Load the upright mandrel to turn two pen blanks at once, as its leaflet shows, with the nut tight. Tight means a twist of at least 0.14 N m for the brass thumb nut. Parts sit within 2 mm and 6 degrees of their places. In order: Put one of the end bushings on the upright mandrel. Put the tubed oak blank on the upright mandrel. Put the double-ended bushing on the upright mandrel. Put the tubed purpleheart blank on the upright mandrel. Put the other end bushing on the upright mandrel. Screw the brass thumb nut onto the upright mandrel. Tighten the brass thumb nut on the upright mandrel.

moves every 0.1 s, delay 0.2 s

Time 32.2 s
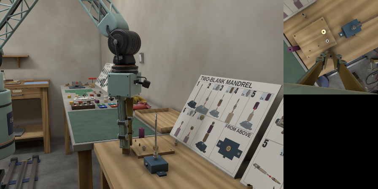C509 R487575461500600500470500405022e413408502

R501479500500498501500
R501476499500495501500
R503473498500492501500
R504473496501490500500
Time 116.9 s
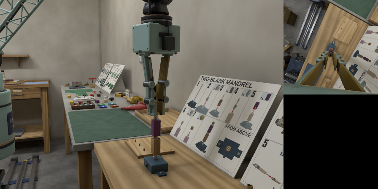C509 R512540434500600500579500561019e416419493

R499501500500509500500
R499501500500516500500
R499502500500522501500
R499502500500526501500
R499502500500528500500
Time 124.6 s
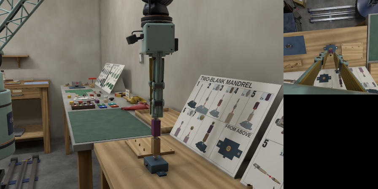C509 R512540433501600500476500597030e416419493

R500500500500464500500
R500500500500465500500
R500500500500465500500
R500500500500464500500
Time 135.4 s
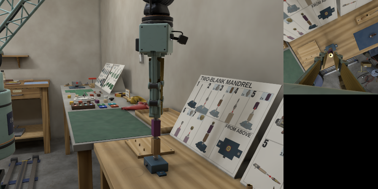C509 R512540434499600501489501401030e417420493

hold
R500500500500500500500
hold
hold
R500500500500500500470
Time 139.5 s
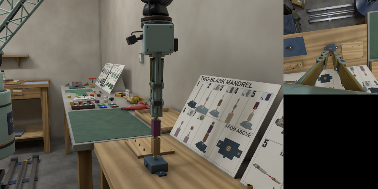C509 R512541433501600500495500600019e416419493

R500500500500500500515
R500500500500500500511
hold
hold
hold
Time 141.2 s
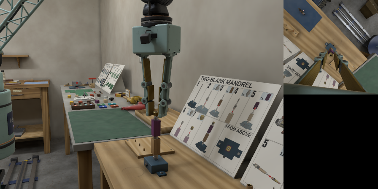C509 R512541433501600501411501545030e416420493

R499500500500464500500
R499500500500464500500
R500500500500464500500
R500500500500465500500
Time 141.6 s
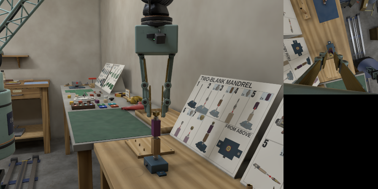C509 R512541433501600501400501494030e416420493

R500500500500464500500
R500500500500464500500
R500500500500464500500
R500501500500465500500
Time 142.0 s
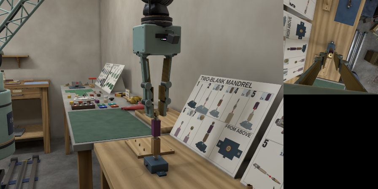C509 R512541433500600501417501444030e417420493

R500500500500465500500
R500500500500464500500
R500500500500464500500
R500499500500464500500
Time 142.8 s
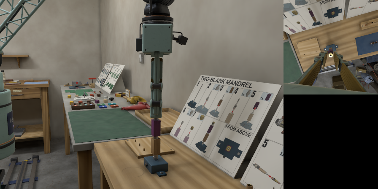C509 R512541434499600501502501400030e417421493

hold
hold
R500500500500500500470
hold
hold
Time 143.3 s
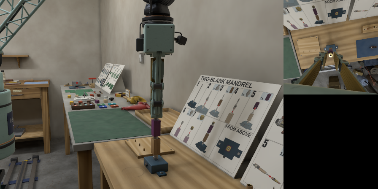C509 R512541434499600501504501400030e417421493

hold
hold
hold
hold
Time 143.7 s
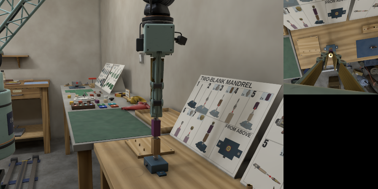C509 R512541434499600501504501400019e417421493

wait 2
R500500500500505500500
R500500500500518500500
R500500500500530500500
R500500500500535500500
R500500500500536500500
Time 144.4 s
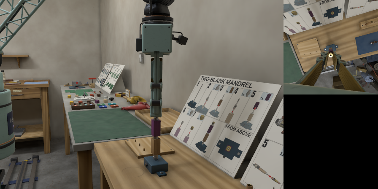C509 R512541434499600501480501402019e417421493

R500500500500536500500
R500500500500536500500
R500500500500535500500
R500500500500535500500
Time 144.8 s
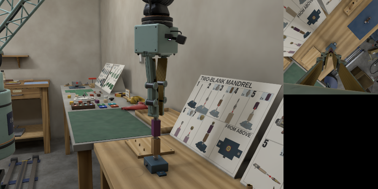C509 R512541433500600501438501421019e417420493

R500500500500536500500
R500500500500536500500
R500500500500535500500
R500500501500536500500
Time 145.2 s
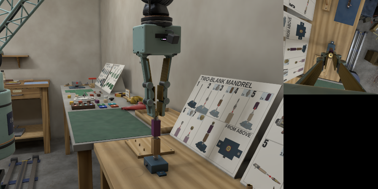C509 R512541433501600501405501469019e416420493

R500500501500536500500
R500500500500536501500
R500500500501536500500
R500500500500536500500
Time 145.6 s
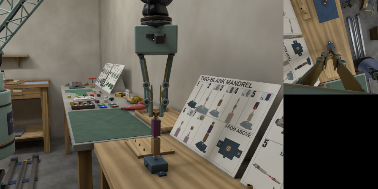C509 R512541433501600501401501514019e416419493

R500500500500535500500
R500500500500535500500
R500500500500536500500
R500500500500536500500
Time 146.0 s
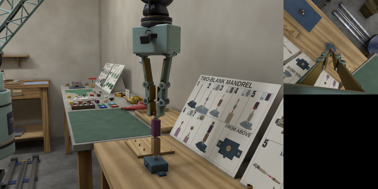C509 R512541433501600500426501567019e416419493

R500500500500536500500
R500500500500536500500
R500500500500536500500
R500500500500529500500
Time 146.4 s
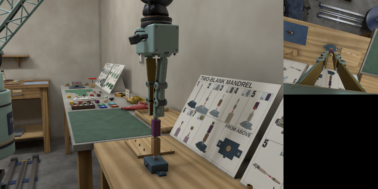C509 R512541433501600500464501593018e416419493

R500500500500515500500
hold
hold
R500500500500500500514
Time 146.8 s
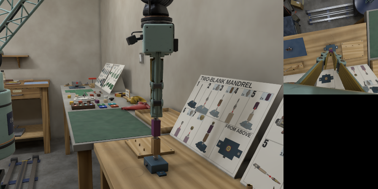C509 R512541433501600499497501600018e417419493

R500500500500500500511
hold
hold
hold
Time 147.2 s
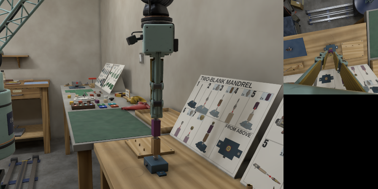C509 R512541433501600499496501600031e417419493

hold
R500500500500493500500
R500500500500480500500
R500500500500469500500
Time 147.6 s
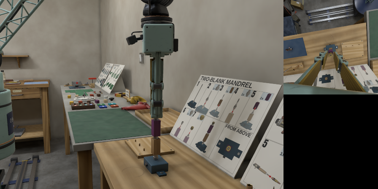C509 R512541433501600499495501600030e417419493

R500500500500464500500
R500500500500464500500
R500500500500464500500
R500500500500465500500
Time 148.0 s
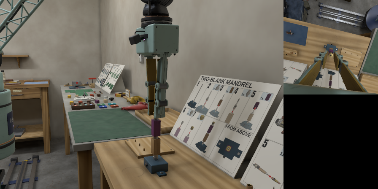C509 R512541433501600500452501588030e416419493

R500500500500464500500
R500500500500464500500
R500500500500464500500
R500500500500465500500
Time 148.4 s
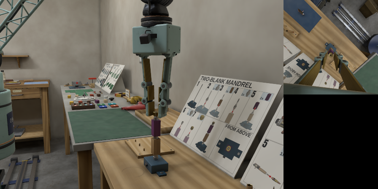C509 R512541433501600500411501546030e416419493

R500500500500465500500
R500500500500464500500
R500500500500464500500
R500500499500464500500
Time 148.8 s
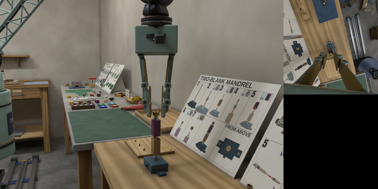C509 R512541433501600501400501495030e416420493

R500500499500465500500
R499500500500465500500
R499500501500464500500
R500500500500464500500
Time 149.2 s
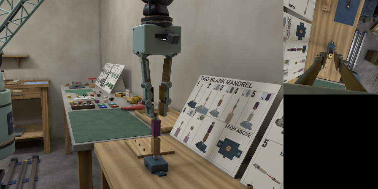C509 R512541433500600501416501446030e417420493

R500500500500464500500
R500500500500465500500
R500500500500465500500
R501500500500465500500
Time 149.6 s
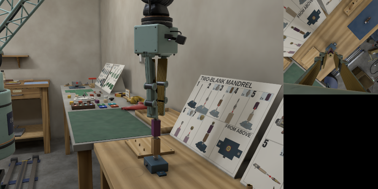C509 R512541433500600501455501411030e417420493

R500501500500464500500
R500500500500473500500
R500500500500488500500
hold
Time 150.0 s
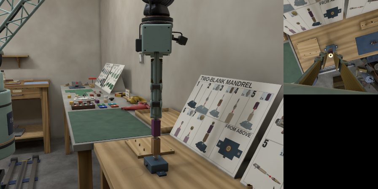C509 R512541434499600501498501400030e417421492

R500499501500500500500
hold
R500500500
hold
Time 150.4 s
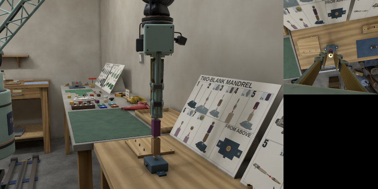C509 R512541434499600501504501400030e417420493

hold
R500500500500500500470
hold
hold
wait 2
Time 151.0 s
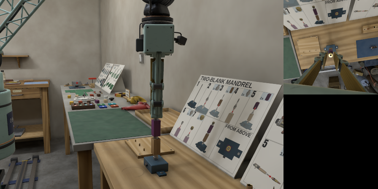C509 R512541434499600501504501400027e417421493

hold
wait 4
R500500500500504500500
R500500500500516500500
R500500500500529500500
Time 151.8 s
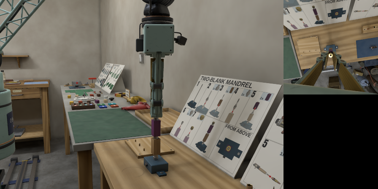C509 R512541434499600501503501400018e417421493

R500500500500535500500
R500500500500536500500
R500500500500535500500
R500500500500536500500
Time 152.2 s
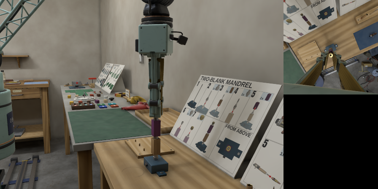C509 R512541433500600501463501407018e417420493

R500500501500536500500
R500500501500536500500
R500500500500536500500
R500500500500535501500
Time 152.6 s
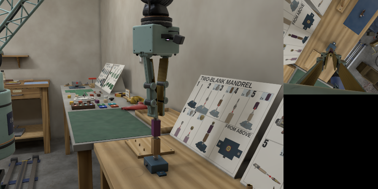C509 R512541433501600501425501434018e416420493

R500500500500535501500
R500500501500536500500
R500500501500536500500
R500500500500536500500
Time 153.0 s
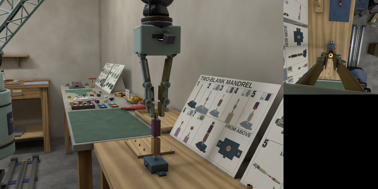C509 R512541433500600500401500487018e417420493

R500500500501536500500
R500500500500535500500
R500499500500535500500
R500499500500536500500
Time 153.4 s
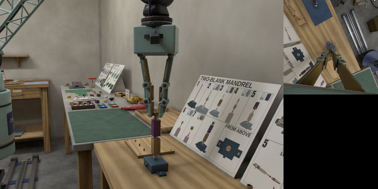C509 R512541433501600501408500539018e417420493

R500499500500536499500
R500499500500536500500
R500499500500536500500
R500499500500536500500
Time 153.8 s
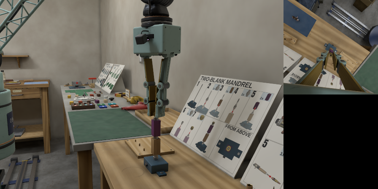C509 R512541433501600500440501580018e417420493

R500499500500536500500
R500499500500530500500
R500499500500516500500
hold
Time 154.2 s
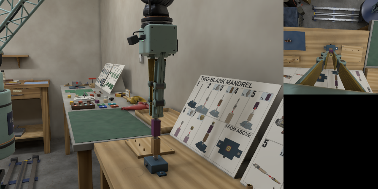C509 R512541433500600500488500599018e417420493

hold
R500500500500500500514
R500500500500500500512
hold
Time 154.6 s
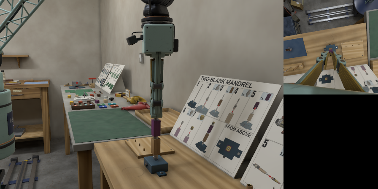C509 R512541433500600500496500600018e417420493

hold
hold
hold
hold
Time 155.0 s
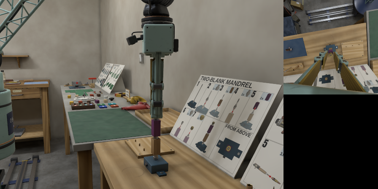C509 R512541433500600500496500600031e417420493

R500500500500495500500
R500500500500481500500
R500500500500469500500
R500500500500464500500
R500500500500464500500
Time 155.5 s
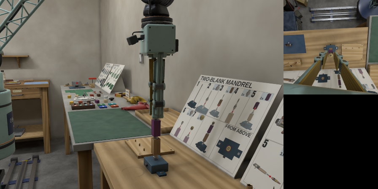C509 R512541433500600500472500596031e417420493

R500500500500464500500
R500500500500464500500
R500500500500465500500
R500500500500465500500
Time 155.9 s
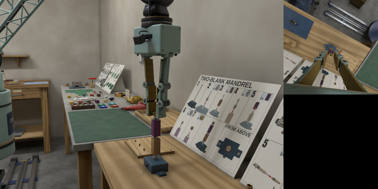C509 R512541433501600500432501573031e417420493

R500500500500464500500
R500500500500464500500
R500500500500465500500
R500500500500464500500
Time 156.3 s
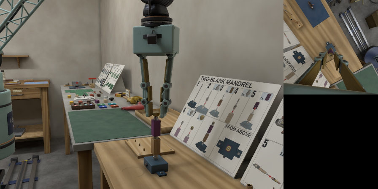C509 R512541433501600500403501523031e417420493

R500500500500464500500
R500500500500465500500
R500500500500465500500
R500500500500464500500
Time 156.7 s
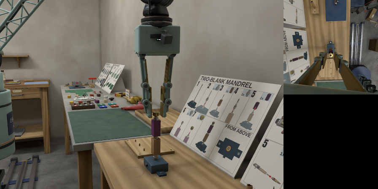C509 R512541433501600500404501471031e417420493

R500500500500464500500
R500500500500465500500
R500500500500465500500
R500500500500464500500
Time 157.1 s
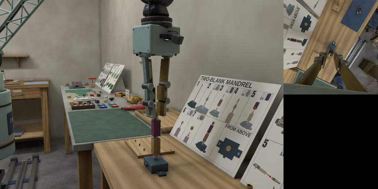C509 R512541433500600501432501427031e417420493

R500500500500464500500
R500500500500464500500
R500500500500465500500
R500500500500472500500
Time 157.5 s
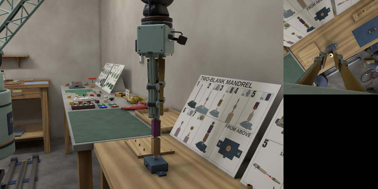C509 R512541434500600501478501402031e417420493

R500500500500486500500
hold
hold
hold
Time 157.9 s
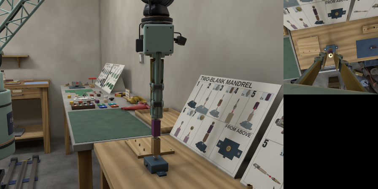C509 R512541434500600501504501400031e417420493

hold
R500500500500500500470
hold
hold
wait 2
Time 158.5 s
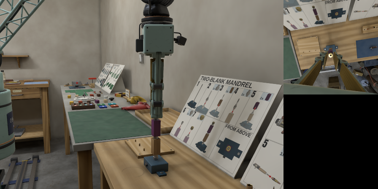C509 R512541434500600501504501400021e417420493

hold
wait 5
R500500500500508500500
R500500500500522500500
R500500500500533500500
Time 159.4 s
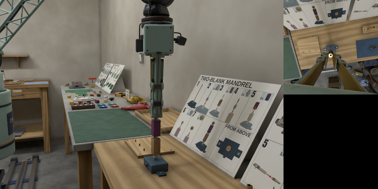C509 R512541434500600501500501400018e417420493

R500500500500536500500
R500500500500536500500
R500500500500536500500
R500500500500536500500
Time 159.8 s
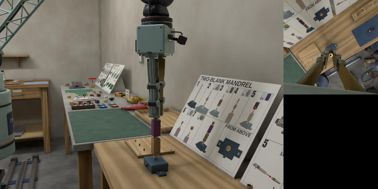C509 R512541433500600501452501412018e417420493

R500500500500536500500
R500500500500535500500
R500500500500535500500
R500500500500536500500
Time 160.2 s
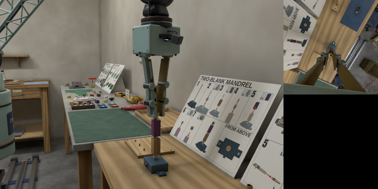C509 R512541433501600501418501443018e417420493

R500500500500536500500
R500500500500535500500
R500500500500535500500
R500500500500536500500
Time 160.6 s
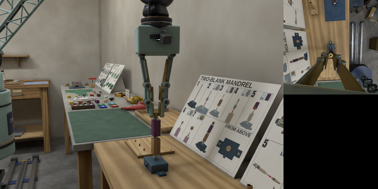C509 R512541433501600500400501499018e416419493

R500500500500536500500
R500500500500536500500
R500500500500536500500
R500500500500535500500
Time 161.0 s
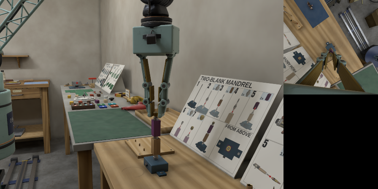C509 R512541433501600500413501550018e417419493

R500500500500535500500
R500500500500536500500
R500500500501536500500
R500500500500536500500
